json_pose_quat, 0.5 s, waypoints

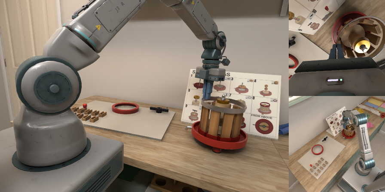R 560 -300 175, 0 0 -100, -57 -82 0, 3. Base. Camera -193 -337 344, 89 38 -24, 41 -91 4
{"arm": {"position": [0.560, -0.300, 0.175], "rotation": [0.000, 0.955, -0.298, 0.000], "gripper": 0.003}, "base": [0.000, 0.000, 0.000]}

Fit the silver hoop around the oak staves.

{"arm": {"position": [0.560, -0.298, 0.164], "rotation": [0.001, 0.955, -0.298, -0.001], "gripper": 0.000}}
